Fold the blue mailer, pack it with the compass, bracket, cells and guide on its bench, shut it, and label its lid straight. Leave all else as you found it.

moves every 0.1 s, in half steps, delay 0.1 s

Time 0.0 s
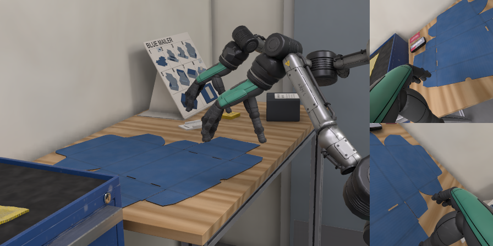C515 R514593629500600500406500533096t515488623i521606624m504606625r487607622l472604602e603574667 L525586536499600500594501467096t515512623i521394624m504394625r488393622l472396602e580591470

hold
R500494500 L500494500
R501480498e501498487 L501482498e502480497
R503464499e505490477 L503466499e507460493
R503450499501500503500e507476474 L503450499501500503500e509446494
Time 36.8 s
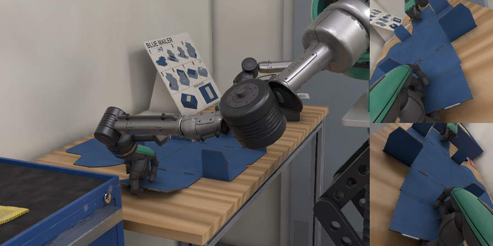C515 R533620654495600495436493424030t516516607i516578608m506543574r490540566l478539560e629564662 L474620550503600507467507406030t516484607i516422608m506457574r490460566l479461560e528559478

R488464481 L510460518
R489460479 L512458519t500499500
R488460478t500501500 L513458520
R488460478 L512458522
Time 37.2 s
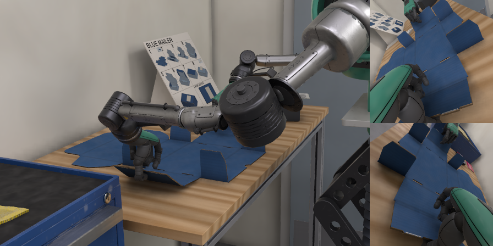C515 R531614651495600495436493424030t516515607i516578608m506543574r490540566l478539560e628562663 L476612553502600507467507406031t516485607i516422608m506457574r490460566l479461560e528558477

R487458475 L514458523
R485456474 L516458524
R485458472t501501499 L516460527e492488502
R481458469 L519462531t501499499e490488505
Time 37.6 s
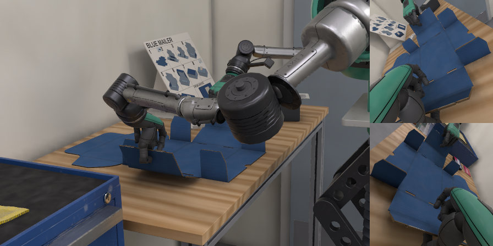C515 R528604645495600495436493424030t516516607i516578608m506543574r490540566l478539560e626561664 L479603559502600507467507406030t516484607i516422608m506457574r490460566l479461560e526555476

R481462467t501501499 L519464533
R479464463 L521466537
R477468462 L525466539
R474468458 L526470542
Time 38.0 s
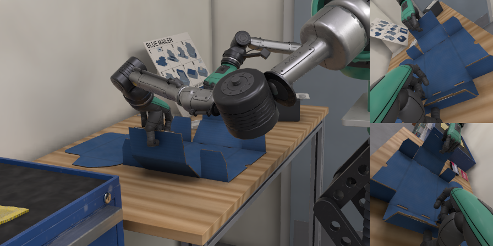C515 R524597638495600495436493424029t517517607i516578608m506543574r490540566l478539560e622561664 L483596565503600507467507406030t517484607i516422608m506457574r490460566l479461560e525554477

R474476455t499500500 L526476545
R474482455 L527482543
R486492477 L513492520t499500500
R502498504 L495500492
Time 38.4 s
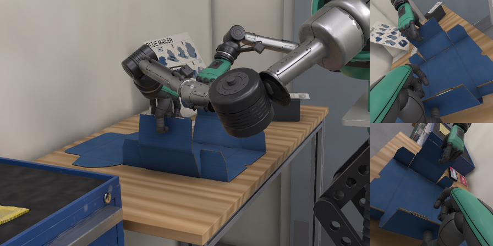C515 R519592629495600495436493423030t516516607i516578608m506543574r490540566l479539560e615561662 L488592574503600507467507406030t516484607i516422608m506457574r490460566l479461560e523555482

R515498526 L482498472
R521490534 L477488465
R521472534 L481472467
R516458527 L485460474
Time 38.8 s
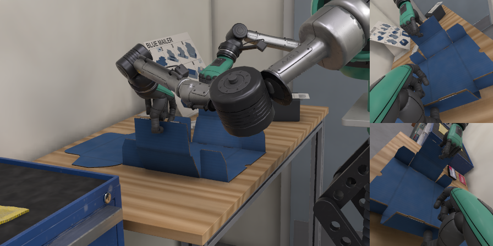C515 R522591634495600495436493424029t516516607i516578608m506543574r490540566l478539560e618560663 L485590568503600507467508406030t516484607i516422608m506457574r490460566l479461560e524554479

R509468515 L491468485
hold
hold
hold
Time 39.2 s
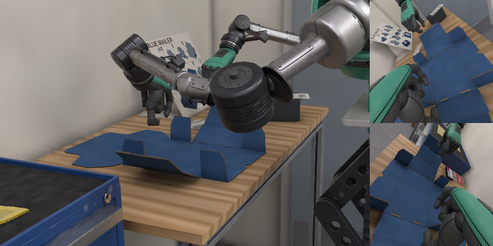C515 R523586637495600495436493424029t516516607i516578608m506543574r490540566l478539560e620558665 L483585566503600507467508406030t516484607i516422608m506457574r490460566l479461560e523551478

Lt500501501i500499502m500500501
Lt502505508i500493510m499499511r500501505l500501501
Lt503513515i501483516m498489532r499499524l501503513
Lt499522515i503478513m498460546r497474549l499491537
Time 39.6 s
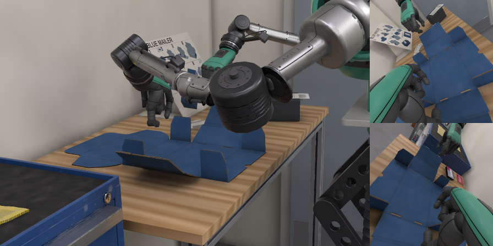C515 R523586637495600495436493424029t516516607i516578608m506543574r490540566l478539560e619558665 L483585566503600507467507406041t518490616i516412619m505455590r490462575l479463564e523551478

Lt498521508i505485506m499441536r498439547l494458546
Lm500451516r499441527l492438527
Lt499506498i502497499m500478501r500467505l495451504
Lm500492499r500487498l499474493
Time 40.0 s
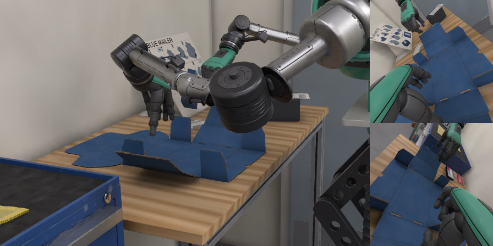C515 R523586637495600495436493424029t516516607i516578608m506543574r490540566l478539560e619558665 L483585566503600507467507406096t516510624i521397625m504398626r488403623l472413609e523551478

Lr500492499l500490496
Lt500501500
Rt500499501i500501502m500500501 Ll500498499
Rt502495508i500507510m500501512r500499505l501500501
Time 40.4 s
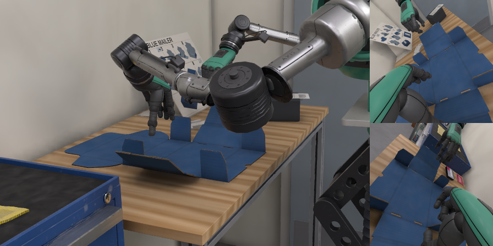C515 R523586637495600495436493424029t516516607i516578608m506543574r490540566l478539560e619558665 L483585566503600507467507406096t515513623i521397625m504394625r488393622l472396603e523551478

Rt503487515i502517516m499511532r499501524l501497513
Rt499478515i503521513m498540546r497527549l499509538
Rt498478508i505515506m498559536r498558548l493541546
Rt498487501m499549516r499558527l491562527
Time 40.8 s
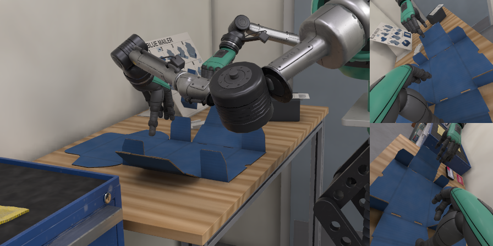C515 R523586637495600495436493424072t517497624i518600625m505568619r488552608l479541590e619558665 L483585566503600507467507406096t515512623i521397625m504394625r488393622l472396602e523551478

Rt499494498i502504499m500522501r500533506l495549504
Rm500508499r500515498l499526493
Rr500509498l501510496
Rt500499500l500505498
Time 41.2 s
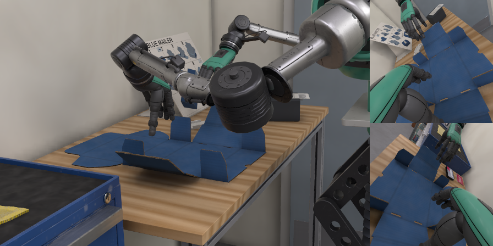C515 R523586637495600495436493424096t515488623i521606624m504605625r488604622l472602603e619558665 L483585566503600507467507406096t515512623i521397625m504394625r488393622l472396602e523551478

Rl500502499
Rt500506502i500495501m500499500r500498500 Lt500498500i501500500m500502500r500502500l500501501
R508502491503500502500t500514502i500488502m500493500r500492500l500496502 L496502507500502500500t500493501i500506500m500508500r500507500l500505503
R516506482507498507500t500511501i500485501m500488500r500487500l500492504 L489506514498504499500t500488501i500510500m500512500r500511500l500508504
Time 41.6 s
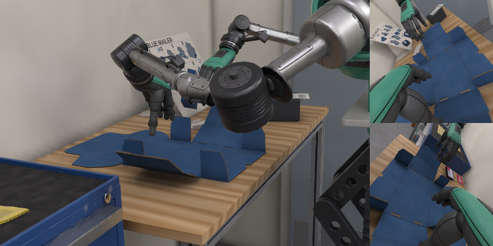C515 R523586637495600495436493424096t515491624i521602625m504605625r488605621l472602603e619558665 L483585566503600507467507406096t515511623i521399626m504395625r488395622l472397603e523551478

R518510478511496512500t500511500i500488500m500488500r500488500l500489505 L487506518t500485501i500510499m500512500r500511500l500508504
R514510481511496512500t500509500i500490500m500488500r500488500l500488503 L487506518497504501500t500487500i500510499m500512500r500511500l501508504
R512510481511496512500t500511500i500489500m500488500r500488500l500488502 L487508518496504500500t500487500i500512500m500512500r500511500l501508503
R512510481511496512500t500511500i500488500m500488500r500488500l500488500 L486508519t500486500i500513500m500512500r500511500l500510502
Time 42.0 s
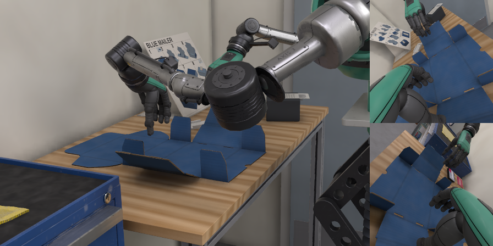C515 R527588633486599504439494421063t515508625i521584626m504587625r488586621l473585609e626559666 L480587570504600505464506407063t515492624i521415625m504414625r488411622l473409608e520552485

R512512481511496512500t500510500i500489500m500488500r500488500l500489500 L484508518498502499500t500487500i500513500m500512500r500511500l500512501
R512512481511496512500t500509500i500489500m500488500r500488500l500490500 L486506519498504499500t500490500i500512500m500512500r500512500l500511500
R513512480510496511500t500509500i500494500m500488500r500490500l500496500 L487506518498504499500t500491500i500505500m500511500r500512500l500510500
R516510479510496511500t500509500i500495500m500495500r500495500l500496500 L487508518497504501500t500498500i500505500m500505500r500505500l500509500
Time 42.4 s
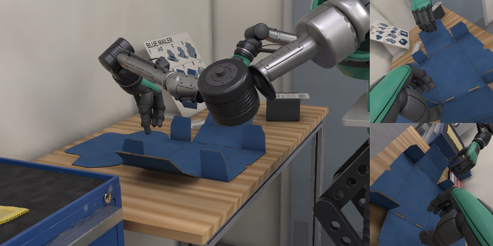C515 R529590629478597510441495419039t515518625i521571626m504573625r488572621l472573609e630559666 L477589573505600503462505408036t515479624i521429625m504427625r488425622l473422609e519552490

R518510478511496509500t500504500m500496500r500497500l500498500 L486508519497504501500t500498500m500503500r500505500l500504500
R522508476511496509500i500498500 L486506519498504499500i500502500l500503500
R522508476510496511500t500502500 L487508518497502498500t500490498i500504499m500503499
R524508477508496510500 L487508518497502501500t500498500i500500501m500501500
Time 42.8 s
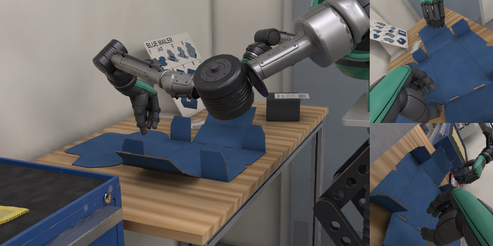C515 R533592624469594518444497417028t515524625i521567626m504568626r488568621l472570609e636559666 L473591577506600501459503409027t515474624i521433625m504432625r488431622l472429610e517551499

R524506477506498506500 L486506519497504501500i500499500
R524506480506498506500 L484506518498504499500
R524506480506498506500 L487508518498504499500
R524506480506498506500 L487508518498502499500
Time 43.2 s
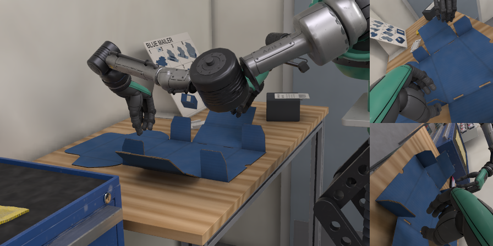C515 R538594620464591521446498416026t515526625i521567626m504568625r488568621l472570609e642557666 L470592581507600499457502410027t515474624i521432625m504432625r488432622l472430610e515549507

R524504480504498505500 L486508519497502501500
R526504481504498505500 L486508519497504501500
R526504481505498503500 L486506519498504499500
R524504480503498502500 L487506518498504499500
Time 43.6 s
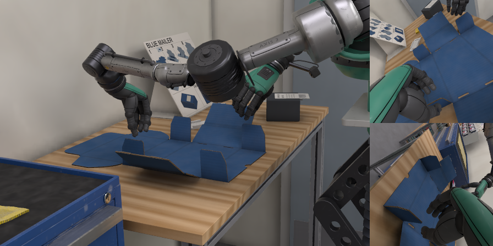C515 R543595616461589524447499415026t515526625i521567626m504568625r488568621l472570609e646556666 L467594585508600497455501411027t515474624i521432625m504432625r488432622l472430610e514545516

R517502487502500501500 L491504511497502501500
hold
R501498498 L500500500
hold
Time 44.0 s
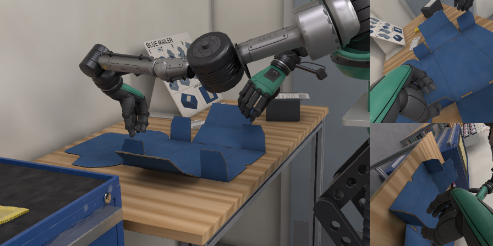C515 R546595615460588525447500415026t515526625i521567626m504568625r488568621l472570609e648555666 L466595586508600496454500411027t515474624i521432625m504432625r488432622l472430610e514543521

R501502498 L500502500
R503516499 L498514499
R504532500 L497532501
R506536499 L499536502
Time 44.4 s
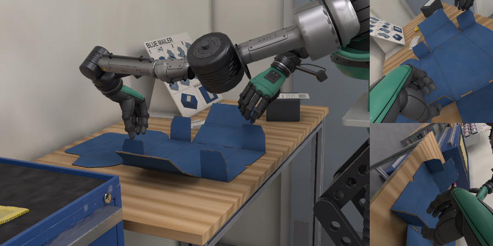C515 R546598614460588525447500415026t515526625i521567626m504568625r488568621l472570609e649556666 L465598586508600496454500411027t515474624i521432625m504432625r488432622l472430610e515544522

R506530499 L502532501
R507528497 L500526500
R505526496 L500526500
R502516497 L500516500
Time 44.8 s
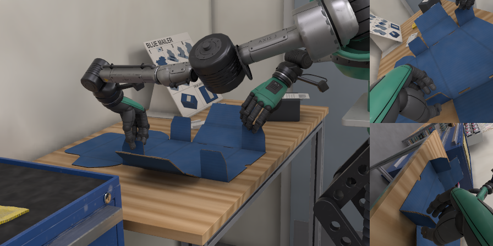C515 R547604614460588525447500415026t515526625i521567626m504568625r488568621l472570609e650557665 L465604587508600496454500411027t515474624i521432625m504432625r488432622l472430610e516544524

hold
R502500501 L500500500
hold
Rt500503500i500497500m500498500r500499500l500498500 Lt500498500m500502500r500502500l500502500
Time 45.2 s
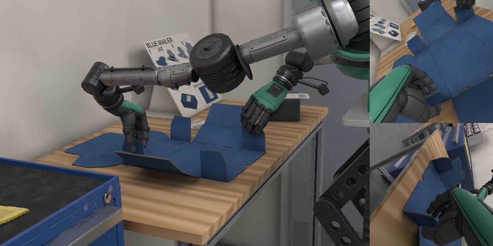C515 R548606614460588525447500415026t515526625i521567626m504568625r488568621l472570609e651557664 L465605587508600496454500411027t515474624i521432625m504432625r488432622l472430610e516544525

R498500499t500506500i500494500m500495500r500495500l500495500 Lt500495500i500504500m500505500r500506500l500505500
Rt500506500i500494500m500495500l500495500 Lm500505500l500505500
Rt500506500i500494500m500494500r500495500l500494500 Lt500495500i500504500m500505500r500506500l500506500
Rt500506500i500494500m500494500r500495500l500494500 Lt500496500i500504500m500505500r500506500l500506500
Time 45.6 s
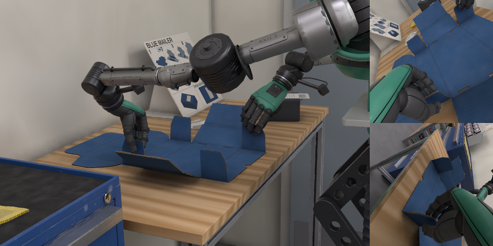C515 R547606614460588525447500415015t515532625i521561626m504563626r488563621l472566610e650558664 L465605587508600496454500411018t515470624i521435625m504437625r488437622l472434610e516544525

Rt500506500i500494500m500494500r500495500l500494500 Lt500496500i500504500m500505500r500506500l500506500
Rt500506500i500493500m500494500r500495500l500494500 Lt500496500i500504500m500505500r500506499l500506500
Rt500506499i500494499m500494499r500495500l501494500 Lt500496500i500504500m500505500r500506499l501506500
Rm500497499r500495500l501494500 Lt500495500i500504500m500505500r500505500l501506499
